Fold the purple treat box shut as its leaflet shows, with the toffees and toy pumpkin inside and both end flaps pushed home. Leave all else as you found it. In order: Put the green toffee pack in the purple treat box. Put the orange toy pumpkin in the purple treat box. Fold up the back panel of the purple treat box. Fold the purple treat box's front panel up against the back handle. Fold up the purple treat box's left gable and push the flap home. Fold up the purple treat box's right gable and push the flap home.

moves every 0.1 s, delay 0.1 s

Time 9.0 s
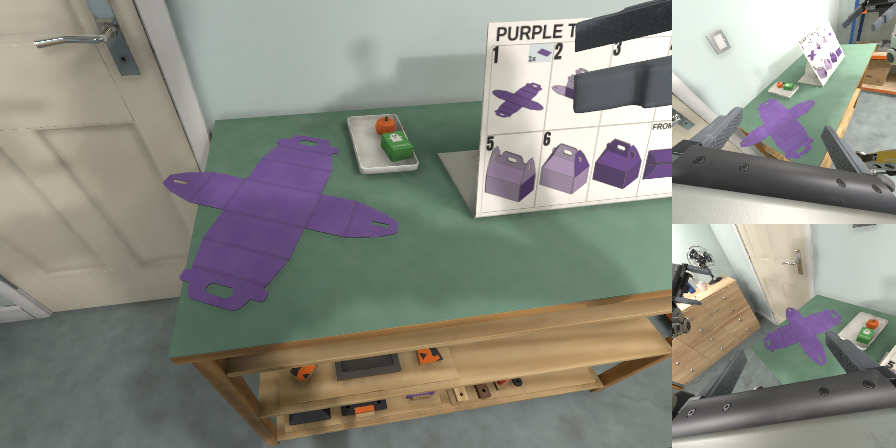C548 R540524309419542541547504588110e606569279 L437522291560538570556543429110e376562226 E490548

hold
hold
hold
hold
R498505507499502499460 L501506502499501502460
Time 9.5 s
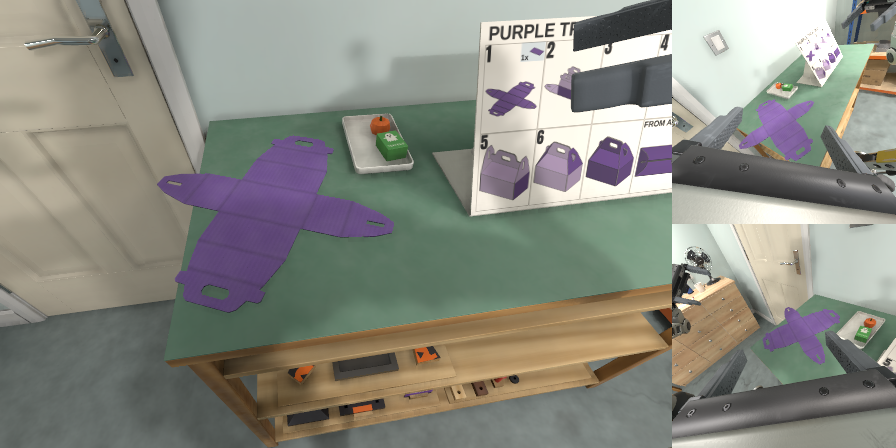C548 R540524309419542541547504588110e606569279 L437522291560538570556543429110e376562226 E490548

R495511517498504498460 L502514504497503505460
R490518529497507497462 L504523508494505509460
R485523538496510497500 L505531511493507512460
R480525542495511496500 L506535512492507514470
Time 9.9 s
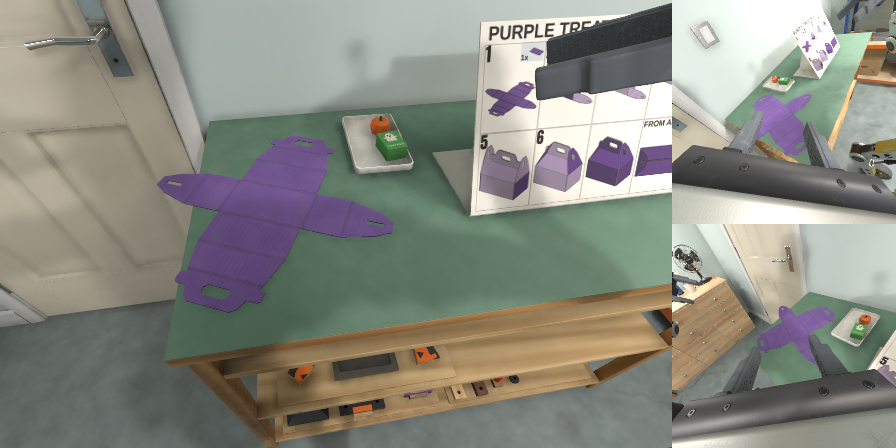C548 R536529318424546545554506584067e606569278 L438529293560548564547544424041e375559225 E490548

R478525542495510496500e494493515 L507536512492507514500
R476524541496510496500e487497521 L507536512492508514500e492475507
R474524541496511496500e481499525 L506536511492508514500e497487521
R474524541496511496500e476501526 L507535511492507514500e503501533
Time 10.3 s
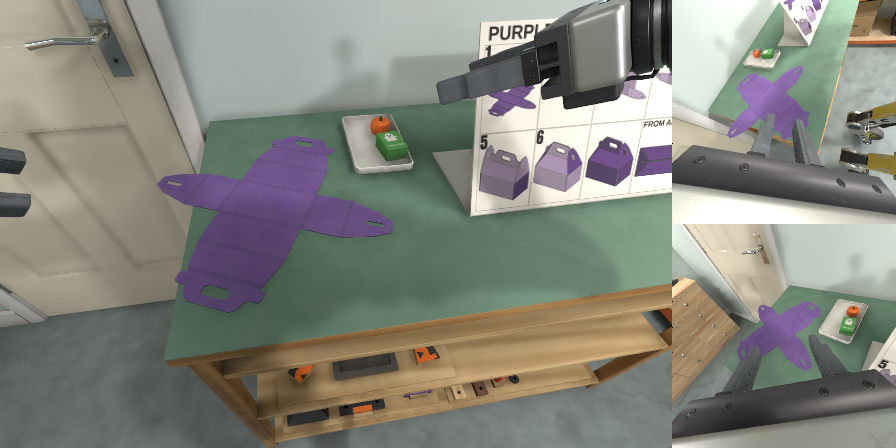C548 R527540336435554553566508575067e601566287 L441545298554567550528542414026e372550228 E490548

R474525540495510497500e471503525 L509535511491507514500
R475526540495511497500e469504523 L510535510491508514500
R477526540495512496500e468503521 L509535508492508514500
R481527541495512495500 L509535507492508514500
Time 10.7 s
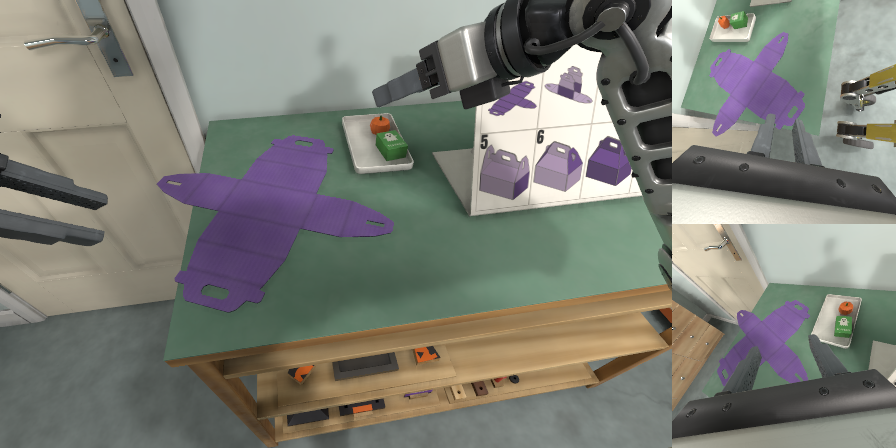C548 R516552354447562558578509562067e588568297 L445561303543583535510534406026e377554245 E490548

R486529542495512495500 L509535507492507514500
R494531543495513495500 L509534506492507514500
R501532543495514495500 L509534505492507514500
R510532541494514495500 L509533504492508514500e515501525
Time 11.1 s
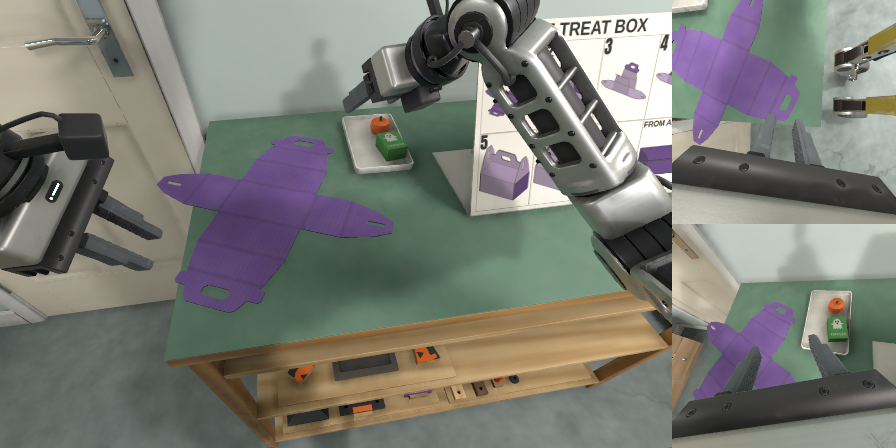C548 R511565372463570561589507546067e577567303 L449576306527594520493522403026e384559258 E490548

R517533538494514495500 L508533504492508514500e512493524
R523534533494514495500 L507532503492507513500e511489523
R525534528494514495500 L506531502492507512500e513489523
R520527520495512496500 L505524502494506510500e511492518
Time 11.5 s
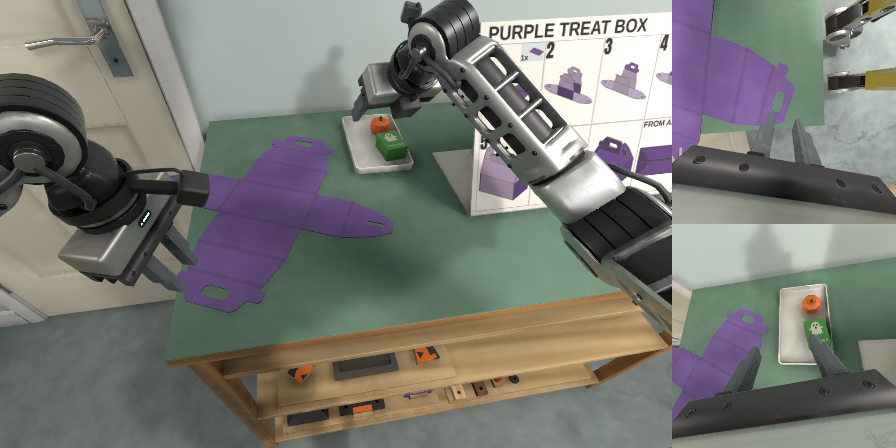C548 R519579388482578559596503526067e572566306 L452591307508600505478507403026e390555268 E490548

R513517512496508497500 L503515502496504507500e509495513
R507508505498504498500 L501506500
R502503501 L500502499
L500500500
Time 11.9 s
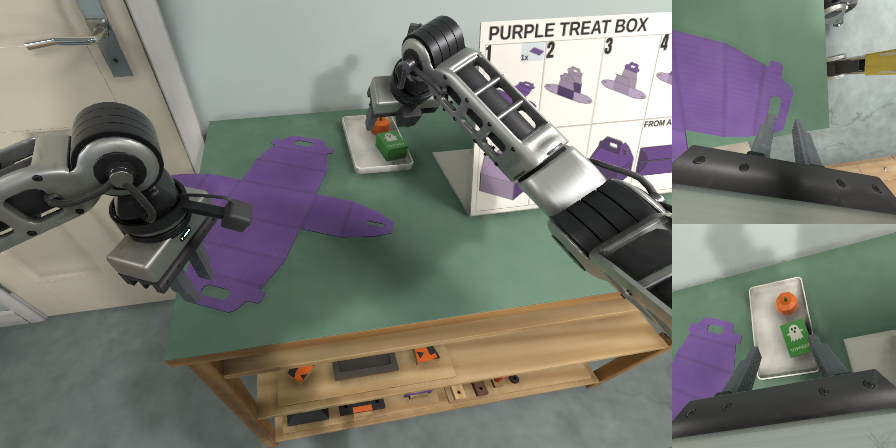C548 R524586393491582557599500516067e570565307 L453596307500600500473500404026e392554271 E490548

hold
hold
hold
R501505503 L500505500
R503511506500501500500 L500512500
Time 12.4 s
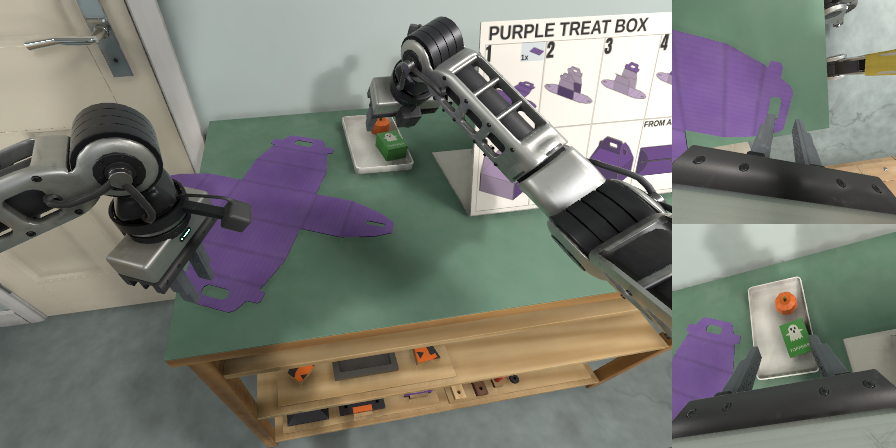C548 R524586393491582557599500516067e570566307 L453597308500600500473500404026e392554271 E490548

R505518510 L499518500
R506522513501501500500 L499521500
R506523512e501499500 L500518500
R505521509e502498501 L500513501
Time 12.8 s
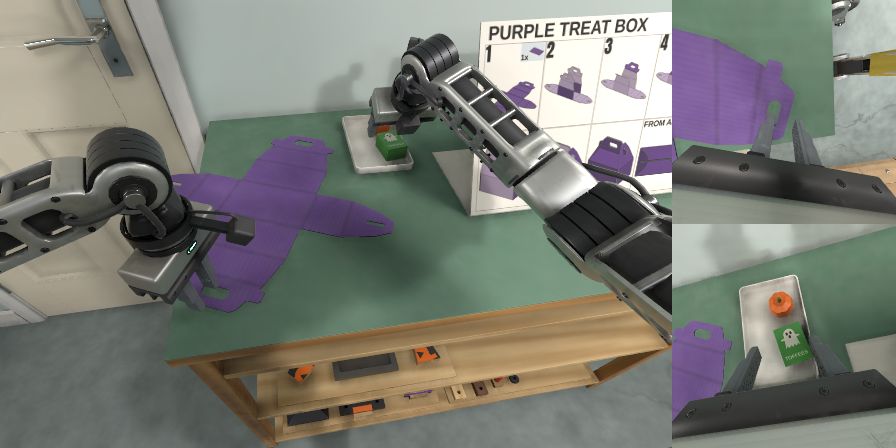C548 R526595397492582557599500515067e569566307 L453605308500600500473500404026e392558270 E490548

R504515506 L500508500
R502510503 L500505500
R501505502
hold
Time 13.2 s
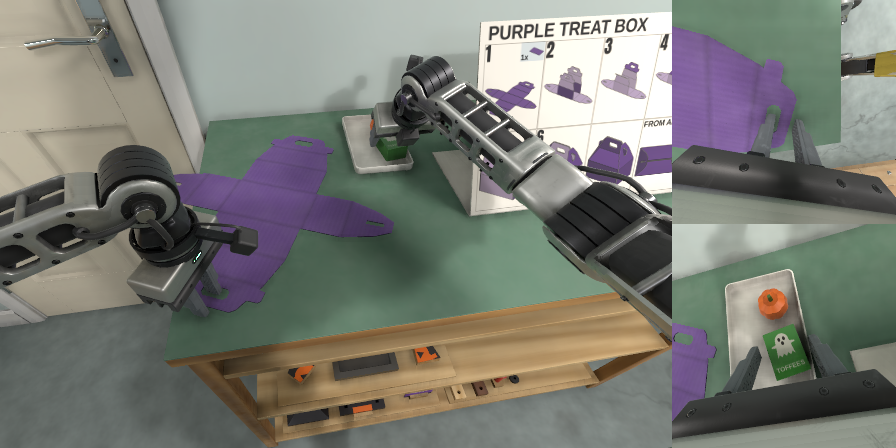C548 R528600400492581558599500515067e569566307 L453607308500600500473500404026e392558270 E490548

hold
R500500500500500500463
hold
hold
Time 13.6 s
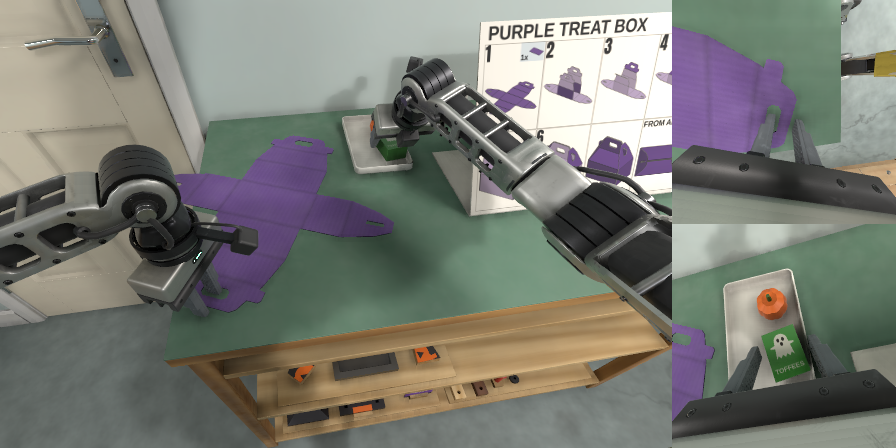C548 R528600400491581558599500515044e569566307 L453607308500600500473500404026e392558270 E490548

hold
L500503500500500500481
hold
hold
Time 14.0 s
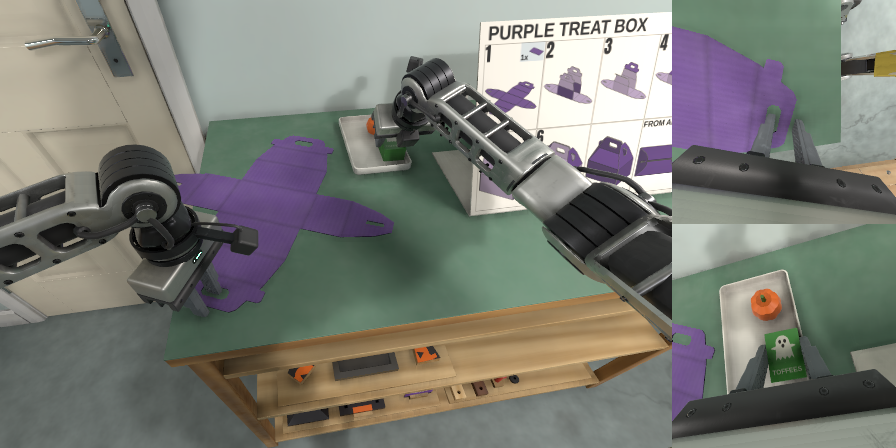C548 R528600400492581558599500515043e569566307 L453607308500600500473500404014e392558270 E490548

hold
hold
hold
hold
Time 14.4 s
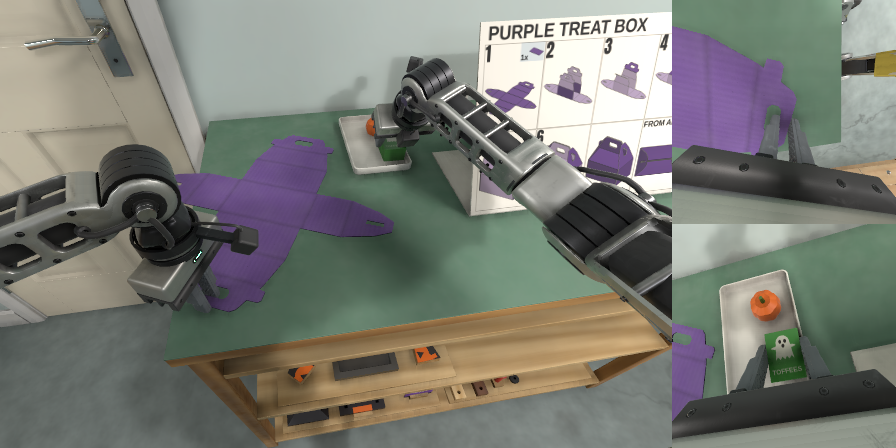C548 R528600400492581558599500515043e569566307 L453607308500600500473500404014e392558270 E490548

hold
R500501501
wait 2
L500502499
L502500498500499500500
L508499491500498500500
L516498483500496500500
L524499475500494500500
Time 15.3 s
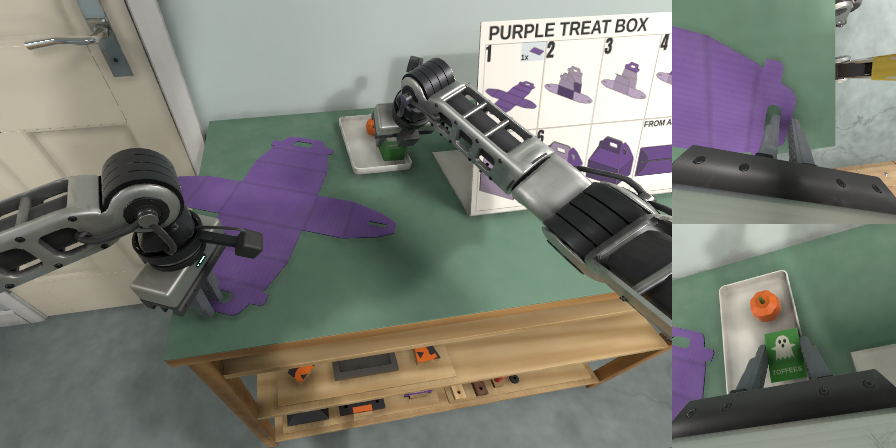C548 R528600400492581558599499515043e569566307 L456606304500600500476500403014e393559270 E490548

L529500470500492500500
L531500468500491500500
L532500467500491500500e518504514
L532500467500492500500e519495519
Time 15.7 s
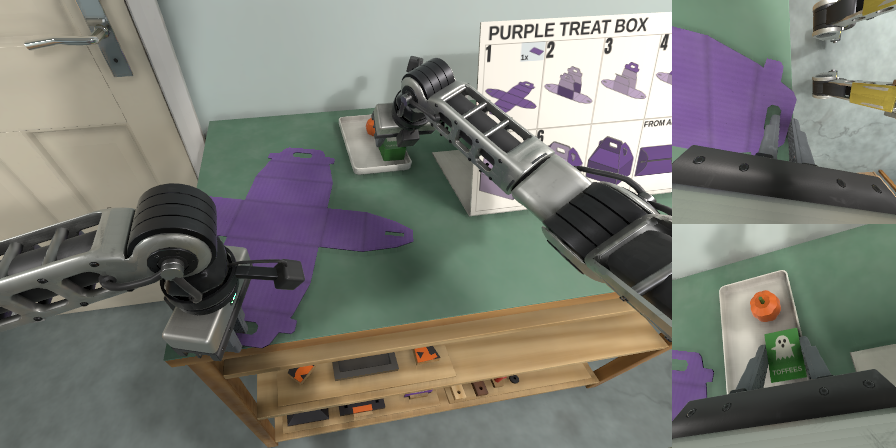C548 R528600400492581558599500515043e569566307 L470606290500600500489500401014e400563274 E490548

L531500467499492499500e521495519
L527500471499493499500e522495518
L522500477500494500500e521497515
L515500484500496500500e517501509
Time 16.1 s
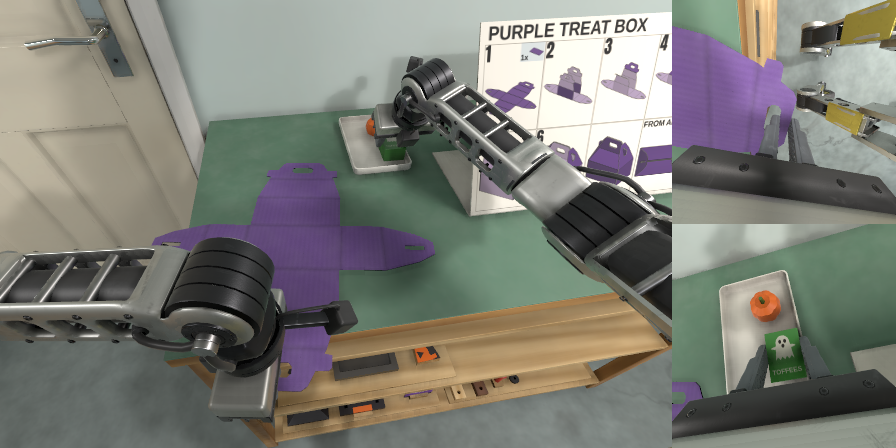C548 R528601400492581558599500515043e569566307 L481607278500600500500500400014e410561282 E490548

L509501490499497500515e510503504
L505501495499499500511
L502500499500500500500
hold
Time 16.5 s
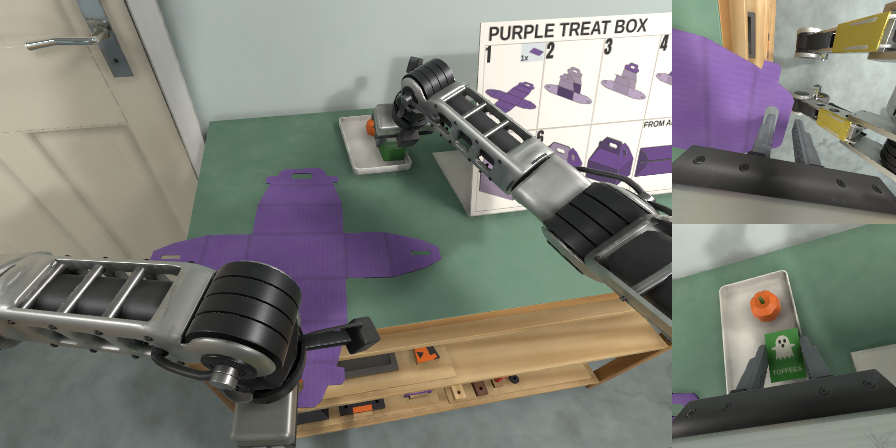C548 R528601400492581558599500515043e569566307 L484607275500600500502500400025e413562283 E490548

L499499500
L500494500
L500488501e500487507
L499479502500498500500e498473512
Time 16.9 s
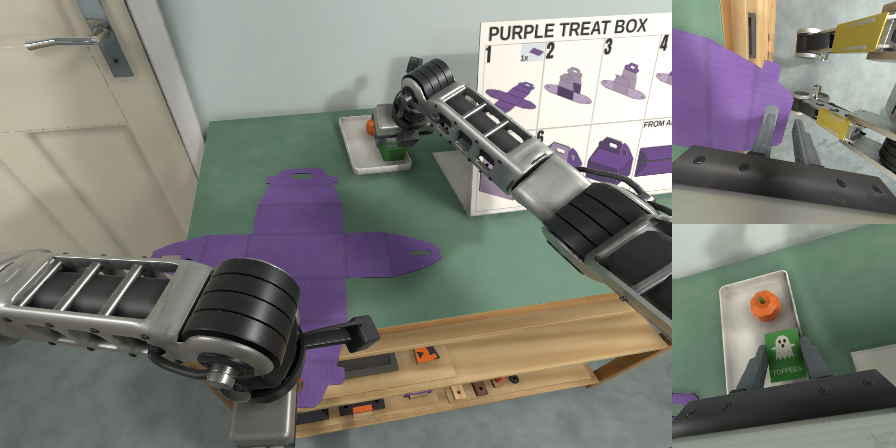C548 R528601400492581558599499515043e569566307 L484604275500600500502500400025e413560285 E490548

R499500500 L496473504500492500540e495464512
R498494500 L487475511500477500540e485473502
R495486499 L479483519500463500540e475486492
R489475494 L474490523499455499540e473494485
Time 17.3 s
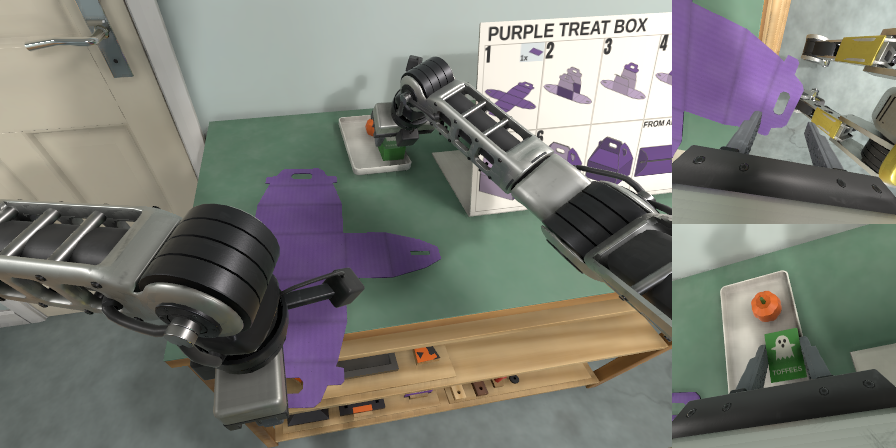C548 R527598400492581558599500515043e569565307 L479594280500600500534500406070e407548286 E490548

R483469487 L473494525500452500534e473499483
R477475476 L472496525500452500500e476500482
R471487465 L472497525500452500500e478498483
R469496460e501507496 L473497525500452500500
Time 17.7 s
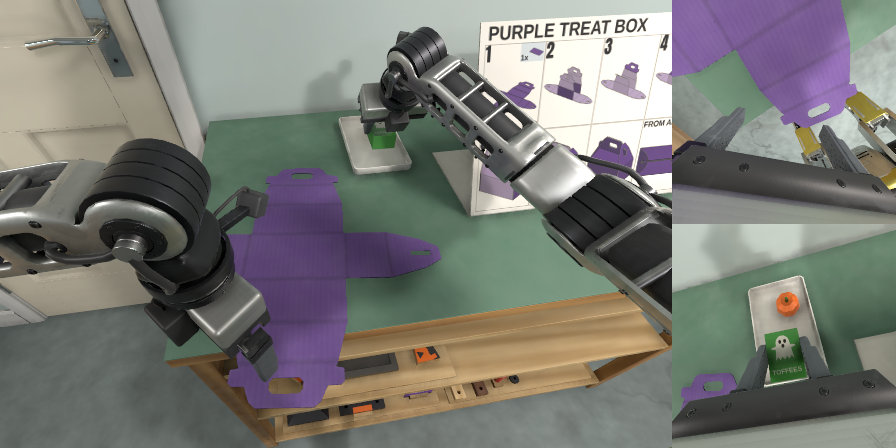C548 R517588390492581558599500515043e568566307 L467592291500600500588499453104e396548278 E490548

R469498458e502503498 L473496525500453501500
R470499457e499503498 L472496524500453501500
R469500457e497500501 L472496525500452500500
R468500458499499500500e495495504 L472496526500452500500
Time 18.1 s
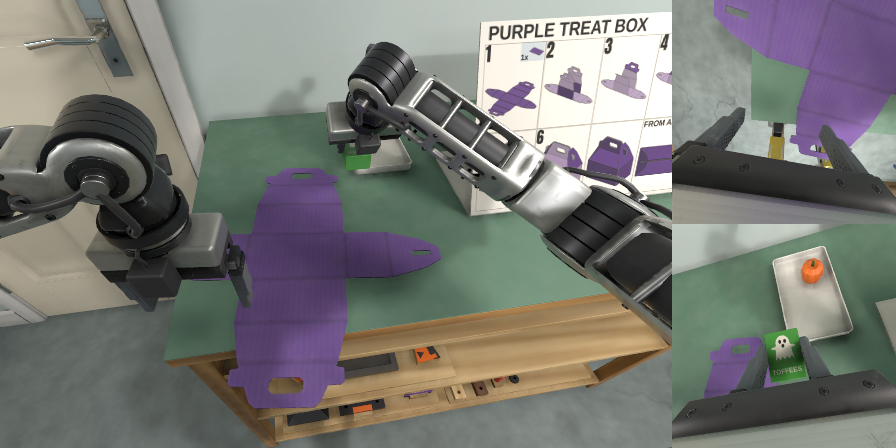C548 R504587371491581558599500515043e568567307 L455590302500600500597500523104e390546272 E490548

R469499458e494489507 L472496526500452500500
R469499457e492483510 L472496526501452500500
R469499457e488480512 L472496525501453500500
R469499458e483478513 L472496525500453500500
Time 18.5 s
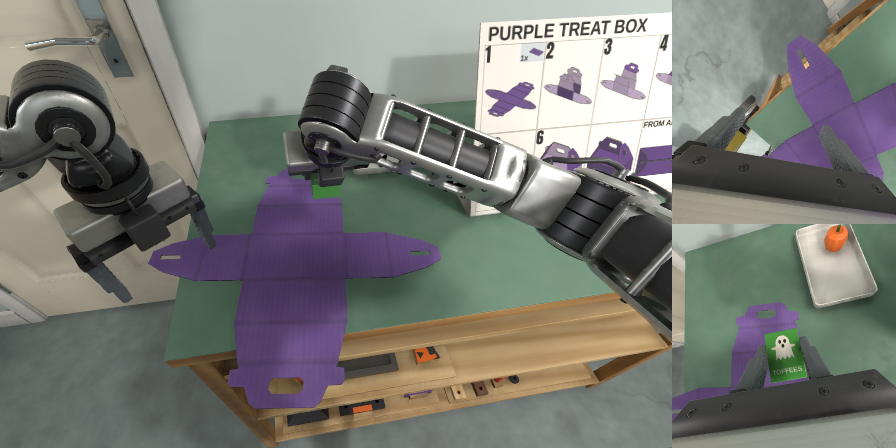C548 R490587352491581558599500516043e564560311 L442588313501600500557500582104e386545268 E490548

R469499458e478477512 L474496524500455501500
R470501457e472478510 L479497519500465501500
R471505459500499500500e470478508 L486498513500477500500
R479513470e478484505 L493499506500488500500
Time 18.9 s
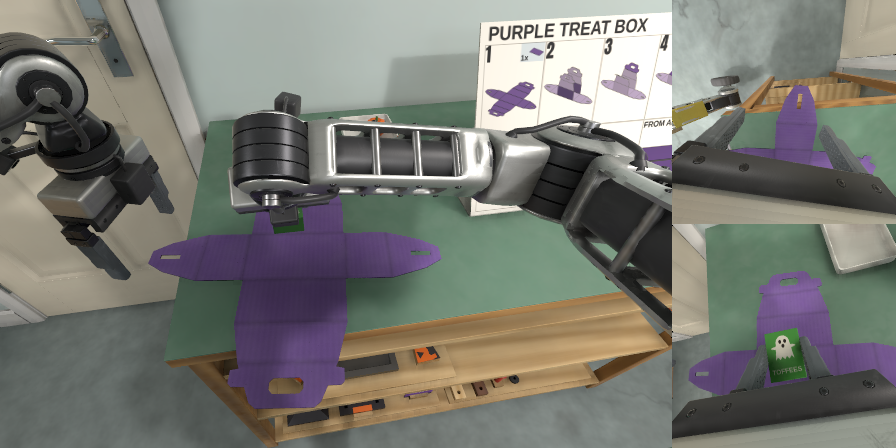C548 R477588334491581558599500516043e553551315 L433587321500600499508501600104e386544268 E490548

R488520483e487499500
R494525492e495510497
R498526497
R500521500
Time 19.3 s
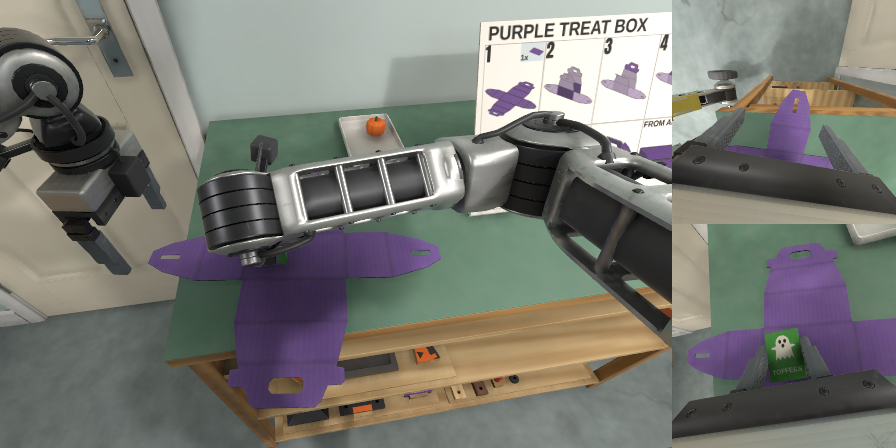C548 R474598329491581557599500516043e549553314 L433587322500600500504500600104e386544268 E490548

R500514501500500500518
R500506500
hold
R500500500
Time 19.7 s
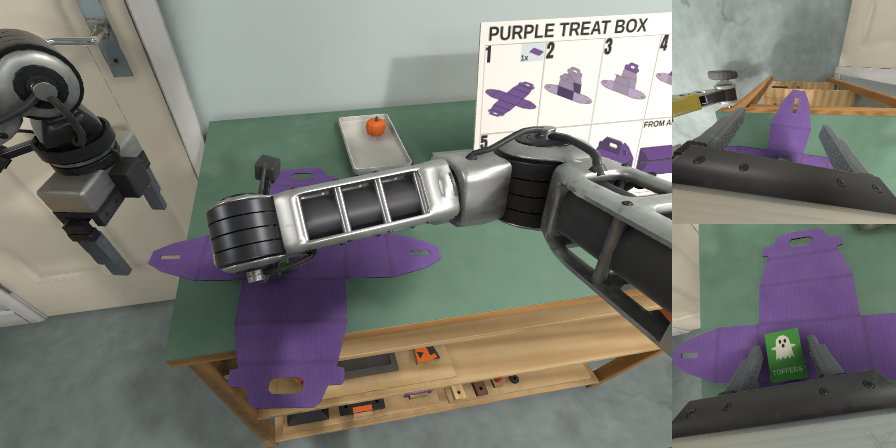C548 R474601329491581557599500516061e549554314 L433587322500600500504500600104e386544268 E490548

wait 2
R500492500
R500482500
R502470503
R506464510
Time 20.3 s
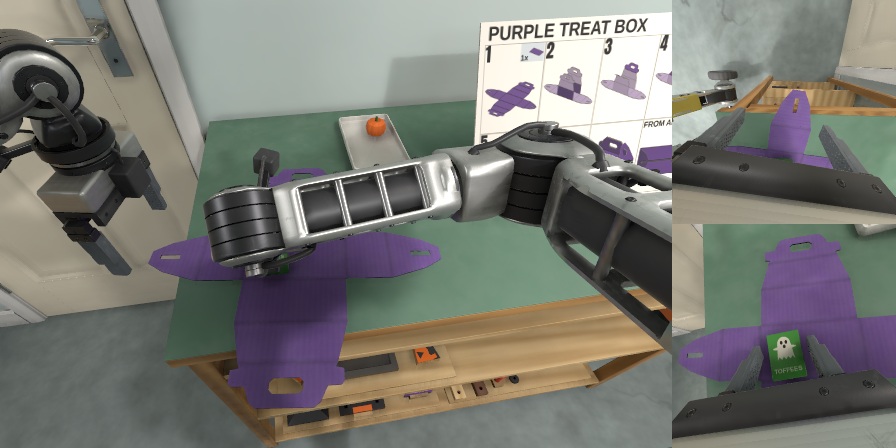C548 R474596329491581557599500517061e550551315 L433587322500600500504500600104e386544268 E490548

R514473525502501501500
R523488540503501501500
R528499548504501500500 L502501501
R529502549505501500500 L503502501
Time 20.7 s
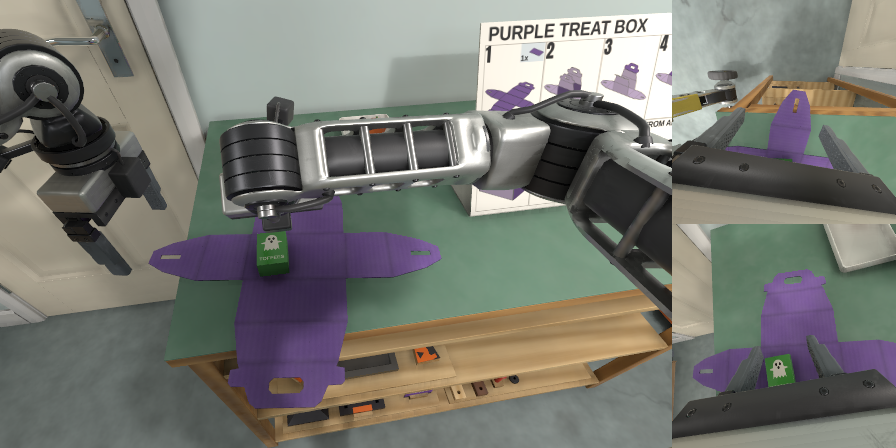C548 R481587342490579560599500515061e560546316 L433587322500600500504500600104e386544268 E490548

R529503549505501501500 L505503502500499500500
R528503549504501501500 L508504503
R528503549504502501500 L511507504500499500500
R528503548504502500500e516496497 L514508505500498500500
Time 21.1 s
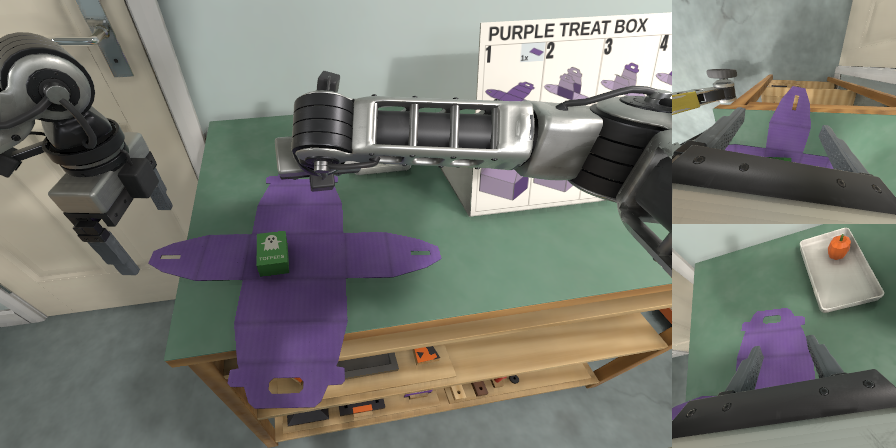C548 R494588364491575565599500514061e570546314 L436589323500600500503500600104e388545271 E490548

R528503548504501500500e514496497 L516509505500498500500
R529503548505501501500e510497498 L517509506500498500500
R529503548505501501500e507500498 L517509506500498500500
R528503548504501501500 L515509505500498500500
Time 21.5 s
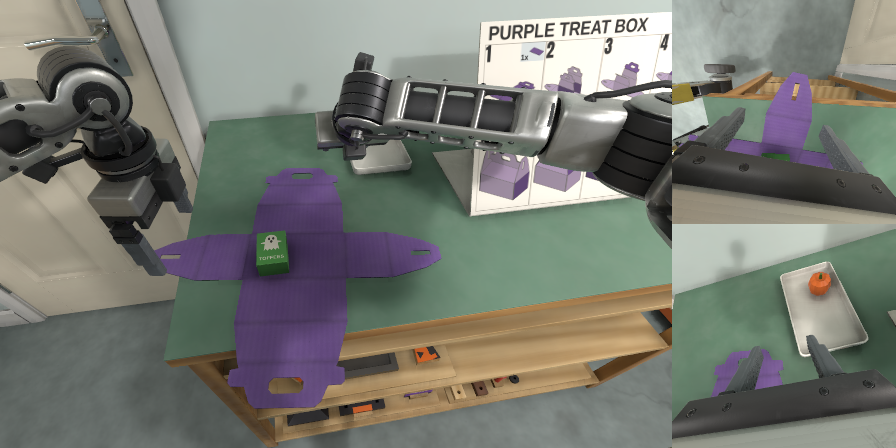C548 R506589385492571570599500512061e575544313 L442592325500600500500500600104e393548275 E490548

R527504548504501501500 L512507504
R526503545504501500500 L509505504501499500500
R520502535504501500500 L506503502501499500500
R513501523 L504502501
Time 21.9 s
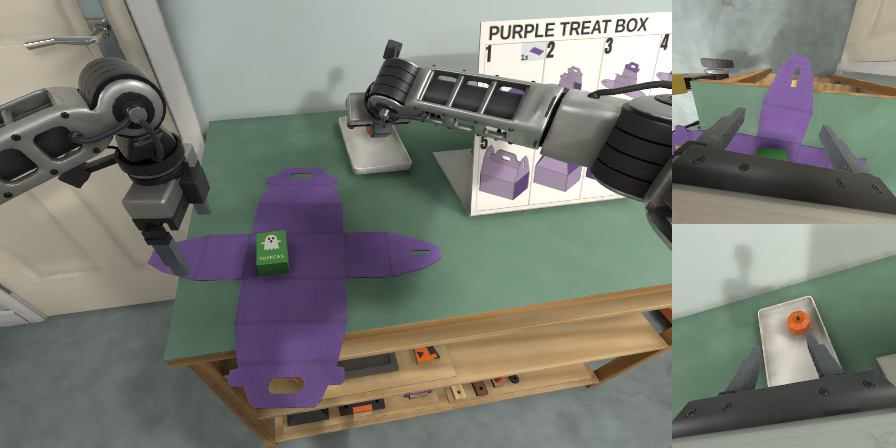C548 R518590405493567574600499510061e572545314 L447595327500600500498500600104e396549277 E490548

R505501511
hold
R499500500
L500500500
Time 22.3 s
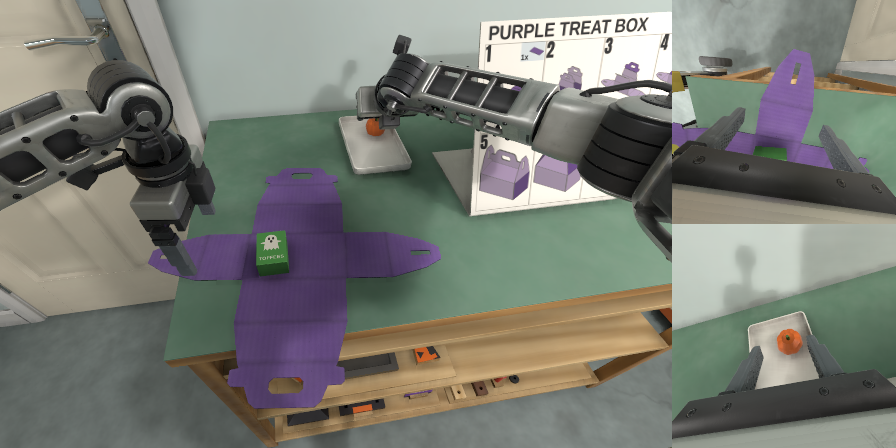C548 R521591410493566575600500510061e571545314 L448596327500600500498500600104e396549278 E490548

R500501500 L500501500
R500505502 L500506501
R499509505501500500500 L500512502
R499515509 L500519502
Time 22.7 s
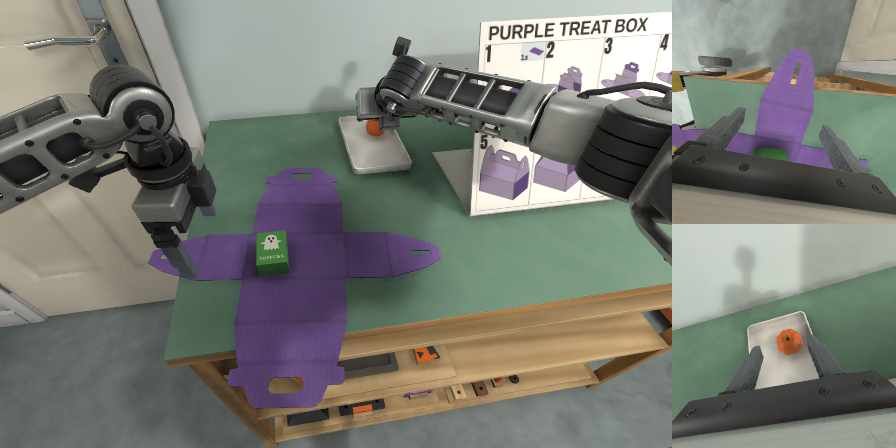C548 R520593411493565575600500510061e570546314 L448598328500600500498500600104e397550277 E490548

R499520512 L500523502
R499522512 L500520502
R499519510 L500513501
R499513506 L500508500
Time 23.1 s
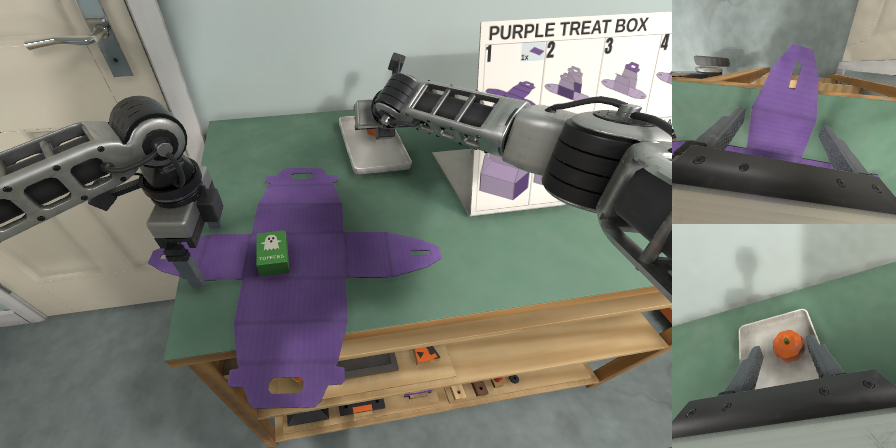C548 R520601416493565575600500510061e562550315 L448606328500600500498500600104e397554277 E490548

R499508504 L500505500
hold
R500502501
hold
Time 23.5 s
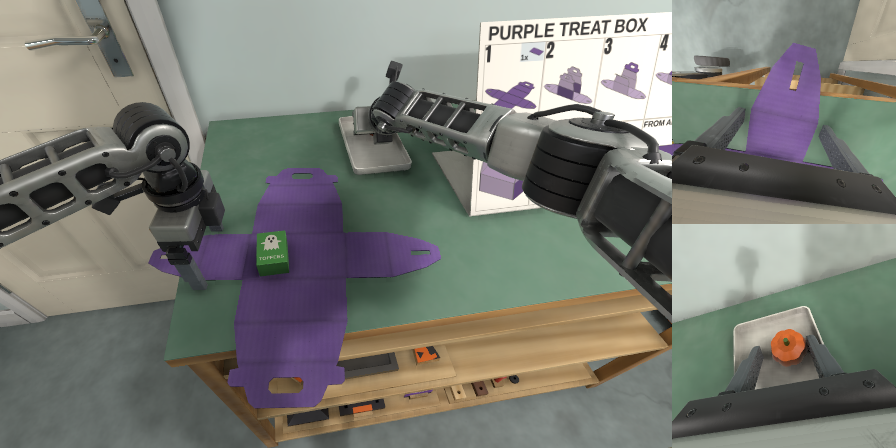C548 R520603417493565576600500510061e559551315 L448607328500600500498500600104e398554277 E490548

R500500500500500500471
hold
hold
hold
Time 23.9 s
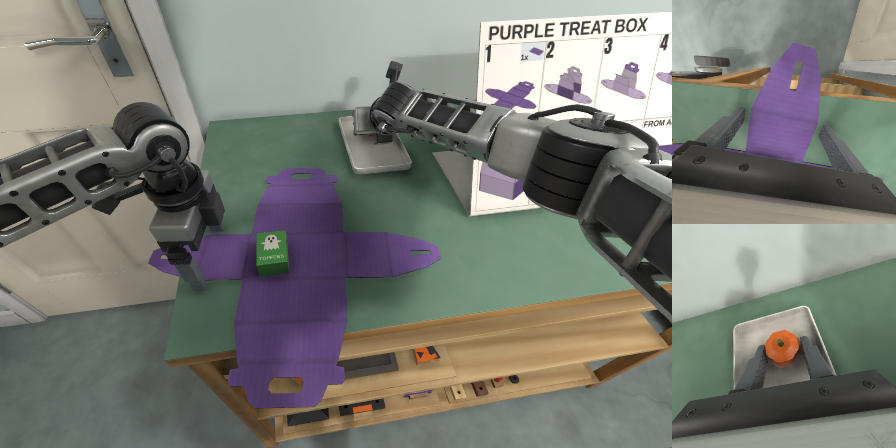C548 R520603417493565576600500510045e559551315 L448607328500600500498500600104e398554277 E490548

L500503500500500500480
hold
hold
L500503500500500500491
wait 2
R498493500 L500501500
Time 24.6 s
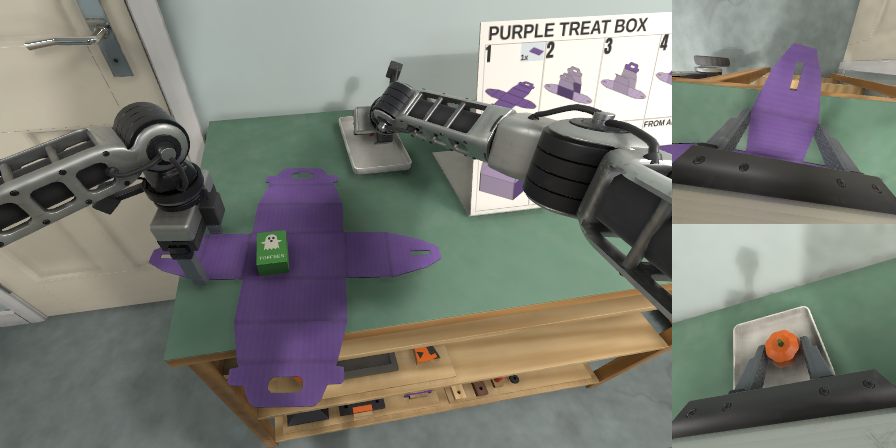C548 R520603417493565576600500510045e559551315 L448607328500600500498500600089e398554277 E490548

R496484500 L500500500
R493471497 L500499500
R490464491
R486470476500498500500
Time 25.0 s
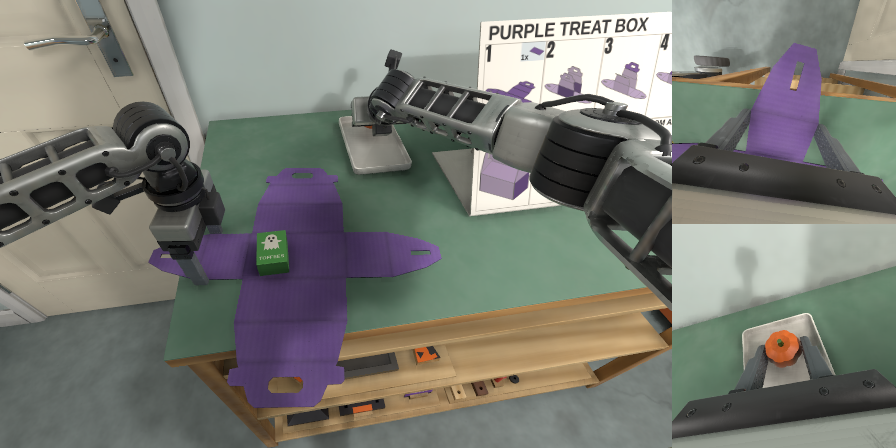C548 R518594416493565576600500510045e563546315 L448607328500600500498500600089e398554277 E490548

R485482461500496500500e531491496
R485492452500495500500e532496493
R485499448499495500500e527500492
R484503446499495500500e522503492
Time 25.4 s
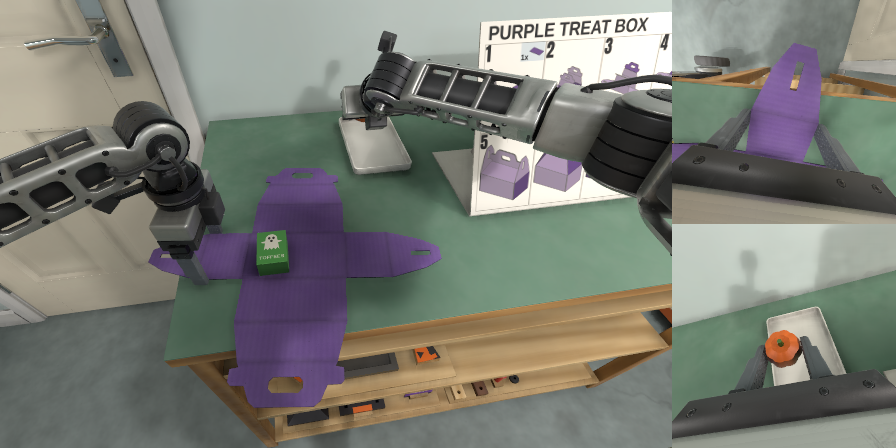C548 R511587398488565576599500515045e576544313 L448607328500600500498500600089e398554277 E490548

R484503446500495500500e517504493
R485503446500495500500e515505493
R485503446499495500500e510504495
R484503446499495500500e507505496
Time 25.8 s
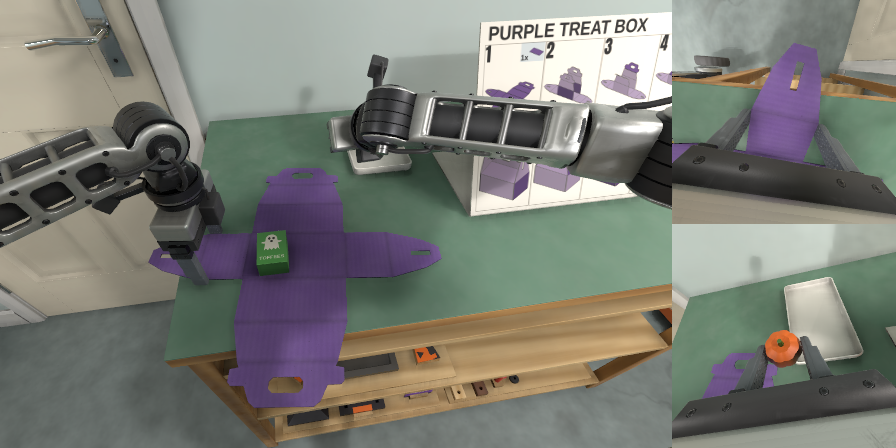C548 R505587375483564575597500523045e582546310 L448607328500600500498500600089e398554277 E490548

R484503446499495500500e502505498
R484503446499495500500
R484504446500495500500
R484504446500495500500
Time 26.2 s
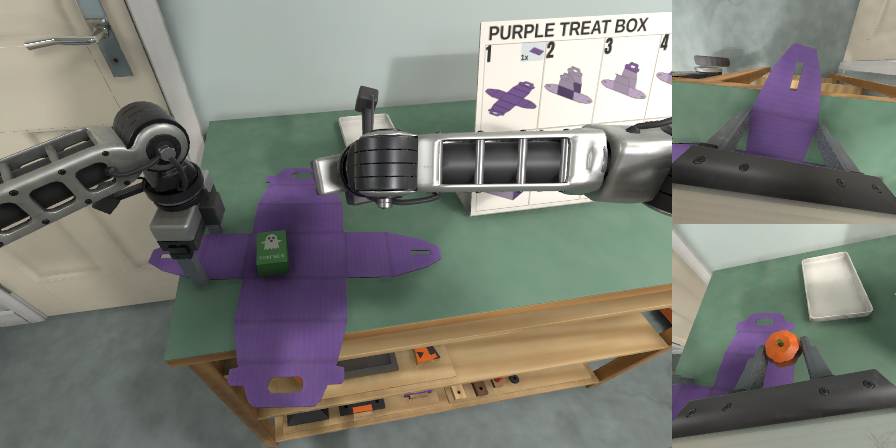C548 R498588351477565573595500530045e582549309 L448607328500600500498500600089e398554277 E490548

R485506448499495500500
R488514460e486511502
R491522473500498500500e486501505
R494527486e483479512
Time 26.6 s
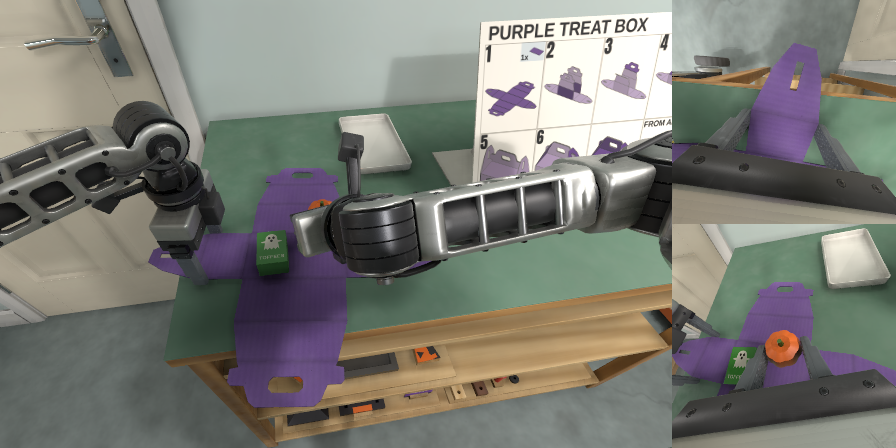C548 R492593332473565571594500535045e576553310 L448607328500600500498500600089e398554277 E490548

R498527495500499500500e479462516
R500522500e481465513
R501515500499500500518e484475508
R501507500e492486504
